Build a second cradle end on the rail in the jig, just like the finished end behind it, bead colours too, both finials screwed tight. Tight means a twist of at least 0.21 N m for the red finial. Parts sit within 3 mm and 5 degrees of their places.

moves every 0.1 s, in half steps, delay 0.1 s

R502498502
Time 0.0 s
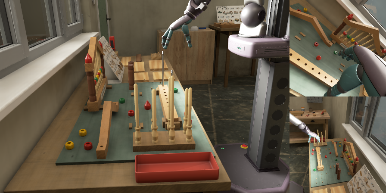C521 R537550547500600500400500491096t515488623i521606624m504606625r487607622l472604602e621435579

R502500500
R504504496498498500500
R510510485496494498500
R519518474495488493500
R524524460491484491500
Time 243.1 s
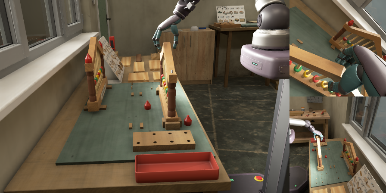C521 R524548539500600501400500493053t515513624i521581626m504581625r488581622l472583610e630472575

R502448496
R502430490e515482487
R509432476500510500500e515462471
R524456459500524498500e515434445
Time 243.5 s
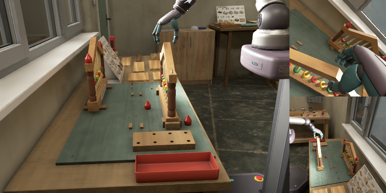C521 R524543539500600501400500493052t515513624i521581626m504581625r488581622l472583610e632471574

R539486442500536496500e510414422
R545506436500544496500e504406406
R543516434498548496500i500499500m500499500e495408398
R543524436498548496500e485420399
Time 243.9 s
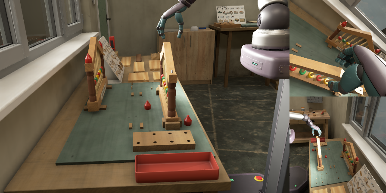C521 R529536531502600501401502511052t515513624i521581626m504581625r488581622l472583610e634458562

R539530436498548496500e472432405
R535538438498548498500e459438402
R533546439498548498500t500501500r499499500l500499500e447440389
R533552443498548496500e444442375
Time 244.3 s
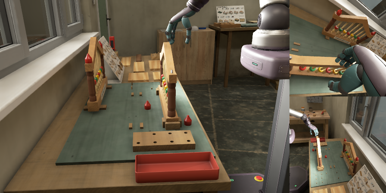C521 R536541520504600499408504539051t515513624i521580626m504580625r488581622l472583610e630445545

R530552449498544496500i500499500m500499500e441454381
R522548459496538498500e440474415
R516544467496532500500e436492465
R511546472498530500500t500501500i500499500e419512514
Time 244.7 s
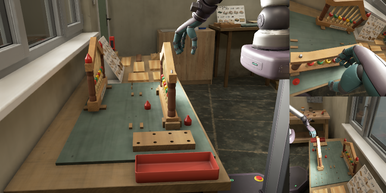C521 R541550510505600497422506562050t515514624i521579626m504579625r487580622l472582610e620436525

R511558470498532498500e383536557
R512572467498534498500r500499500l500501500e353554565
R510590464498538498500l500499500e327570550
R508608464498542498500e315588521
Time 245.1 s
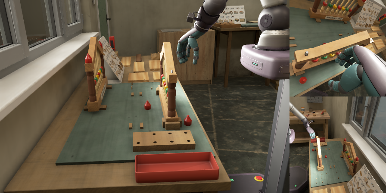C521 R543558506505600495433507574049t515515624i521579626m504579625r487580622l472582610e602441531

R504624466498544498500e314606499
R499632470498544500500e325620484
R497634474498540500500e345626477
R495634480498534500500e369628472
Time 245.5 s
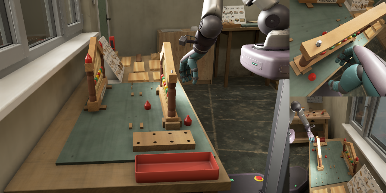C521 R543580499505600492456509589049t515515624i521578626m504579625r487579622l472581610e571457533

R495622484498524500500e399616473
R497600488500514500500e427596475
R498566490
hold
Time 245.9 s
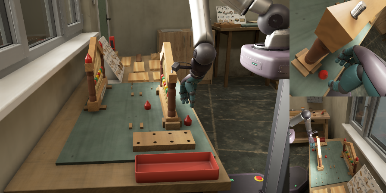C521 R542600496503599490471510595049t515515624i521578626m504579625r487579622l472581610e551478528

R502510498
hold
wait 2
Rt500497501i500505501m500502500r500498499
Rt500488501i501511501m501509501r501483493l501493499
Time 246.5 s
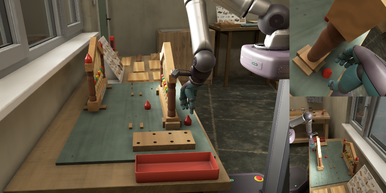C521 R542606495503599490472510596049t515515624i521578626m504579625r487579622l472581610e548482527

Rt500480500i502521500m502519501r502469477l505471490
Rt500479499i502519499m502523500r503465454l507459468
Rt500484498m502518499r501479454l504469455
Ri501507498r500493472l501489466
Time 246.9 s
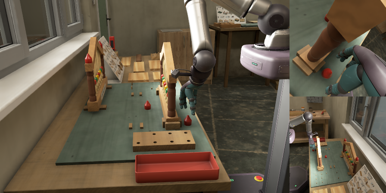C521 R542606495503599490472510596087t515496625i523599626m505597627r489546596l477550598e548482527

Rr501500490l500499484
Rr500501497
Rr501500498l501500498
R502502502t500509501i500493501m500493500r500500499l501501496
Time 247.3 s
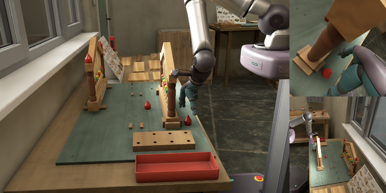C521 R542606495503599490472510596096t515488623i524605624m507606626r490539568l478539564e548482527

R502510500i500488501m500488499r500500499
R502520498t500515501i500487501m500489500
R502526496500500502500t500513500i500489500m500488500
R502530496t500512500i500489500m500488500
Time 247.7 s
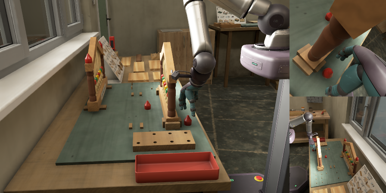C521 R542608495503599490472510596082t515498624i524594626m507596625r490540566l479539560e547483527

R502538496t500512500i500489500m500488500
R504544498t500507500i500491500m500494500
R502546500t500505500i500495500m500495500
R502540502t500501500i500499500m500499500
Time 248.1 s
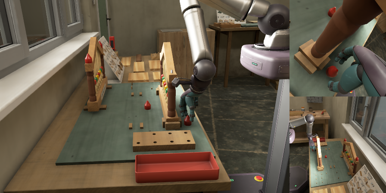C521 R542615494503600490472510596052t515514624i524580626m506582625r490540566l479539560e544489524

R502526502t500507499i500497499m500495499r500501499l500500499
Rt500502500i500498500m500498500r500501500l500499500
Rt500508499i500495499m500495499r500500498l500500498
Rt500503500i500496500m500496500r500500501l500500501
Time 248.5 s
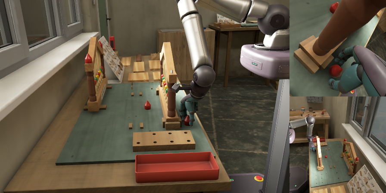C521 R542619494503600490472510596045t515518624i523577625m506578625r490541565l479539559e542494523

Rt500503500i500495500m500496500
Rt500502501m500496501
Ri500496500m500496500
Rt500503500i500496500m500495500
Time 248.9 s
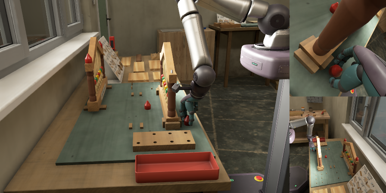C521 R542619494503600490472510596036t515522624i523572625m506573625r490540566l479539560e542494523

Rt500505500i500496500m500495500
Ri500496500m500496500
Rt500504500i500496500m500495500
Rt500499500i500498500m500495500
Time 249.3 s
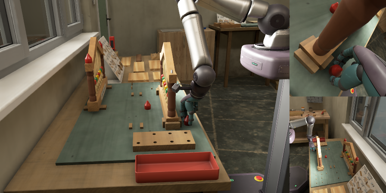C521 R542619494502600490472510596027t515526625i524567625m506568625r490541566l479539560e542494523

Rt500502500i500499500m500499500
Rt500509498i500498499m500498499r500500499l500500499
Rt501517496i499495499m500496498r500500497l501500497
Rt501513497
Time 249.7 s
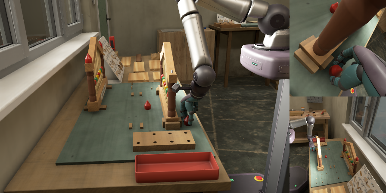C521 R542619494502600490472510596025t515527625i524566625m506566625r490541566l478539559e542494523

Rt501512497i499493499m500494498r500500497l501501497
Rt501512497i499493498m499493498r500500497l501500497
Rt501513497
R502496500r500500497l500500498
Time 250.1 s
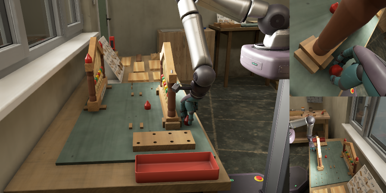C521 R542619494502600490472510596023t515528624i524566625m506566625r490540562l479540555e542494523

R500486500r500500497l500500498
R500474500l500500498
R500460500500496500500r500501497l500501498e515466515
R506450502500492500500
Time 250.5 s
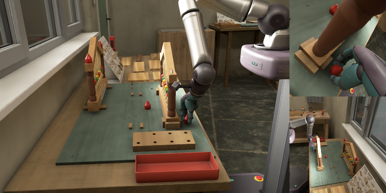C521 R542617494502600490472510596023t515528624i523566625m506566625r490540559l479540553e543492523

R514444505500478500500
R520450507500468500500
R518466505500472500500r499501499l500501499
hold
